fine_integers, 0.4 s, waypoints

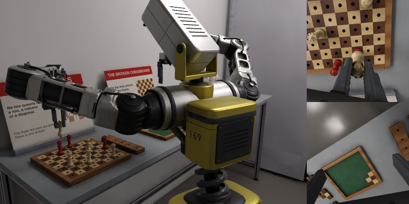R 387 -154 314, 0 0 -100, 0 100 0, 110. L 483 324 159, 0 -1 -100, 0 100 -1, 19. Base. Camera -553 506 488, 83 -50 -23, -51 -86 0
38739,-15436,31401,-6,-31410,-11,11000,48291,32398,15896,21,31366,-155,1936,0,0,0

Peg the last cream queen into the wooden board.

38732,-15426,31424,-3,-31417,-2,11000,45945,37758,10400,5,31406,-118,14,-22,0,0
